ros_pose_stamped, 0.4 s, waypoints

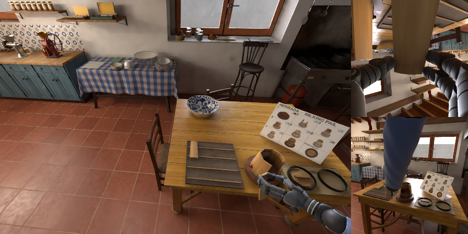R 633 -296 992, 59 71 -37, -72 68 14, 47, tips 0 -36 176, 15 35 178, -15 34 178. Base. Camera 132 19 1738, 70 27 -66, 35 -94 -1
pose: {position: {x: 0.6333, y: -0.2958, z: 0.9920}, orientation: {x: -0.294, y: 0.774, z: 0.275, w: 0.489}}
gripper: {position: 0.0472}
thumb: {thumb_x: 0.0000, thumb_y: -0.0356, thumb_z: 0.1761}
index: {index_x: 0.0152, index_y: 0.0346, index_z: 0.1778}
middle: {middle_x: -0.0152, middle_y: 0.0337, middle_z: 0.1778}
base: {forward: 0.0000, left: 0.0000, turn_left: 0.000}

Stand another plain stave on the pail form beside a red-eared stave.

pose: {position: {x: 0.6614, y: -0.4010, z: 0.9873}, orientation: {x: -0.319, y: 0.663, z: 0.338, w: 0.586}}
gripper: {position: 0.0324}
thumb: {thumb_x: 0.0000, thumb_y: -0.0220, thumb_z: 0.1727}
index: {index_x: 0.0152, index_y: 0.0249, index_z: 0.1752}
middle: {middle_x: -0.0152, middle_y: 0.0232, middle_z: 0.1758}
